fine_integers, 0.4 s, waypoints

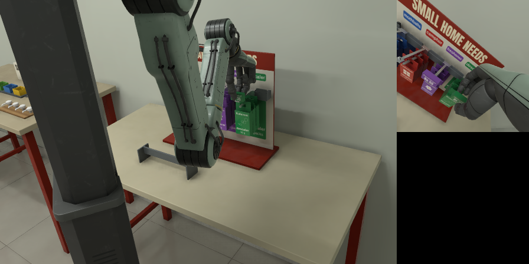R 395 382 1051, 0 0 -100, 81 58 -1, 32, tips 19 30 148, 30 82 150, 8 81 150, -13 49 79. Base. Camera -78 -659 1522, 26 84 -47, 94 -34 -9
39475,38199,105113,-14300,-27940,82,3221,1891,3023,14845,3045,8159,14982,837,8148,14964,-1339,4854,7889,0,0,0

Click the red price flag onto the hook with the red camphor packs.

39203,37913,108726,-14301,-27941,83,3265,1901,3034,14847,3044,8203,14976,841,8148,14964,-1339,4849,7973,16,-4,0
